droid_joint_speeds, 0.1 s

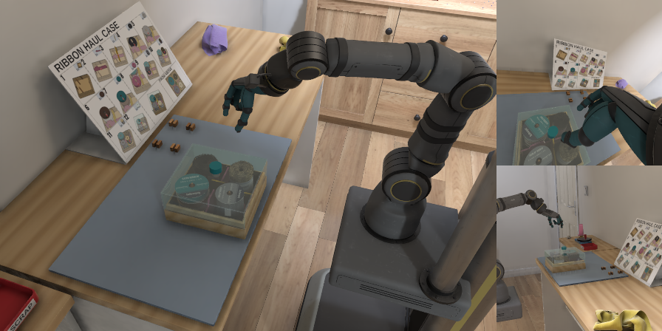R joints -3 -16 23 98 -23 65 83, 429 136 254, 29 30 -91, 71 -70 0, 30, tips 12 10 104, 12 68 105, 5 36 62. Torso joints 386. Base. Camera 180 770 749, 24 -70 -67, -95 -32 0

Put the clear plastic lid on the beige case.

done
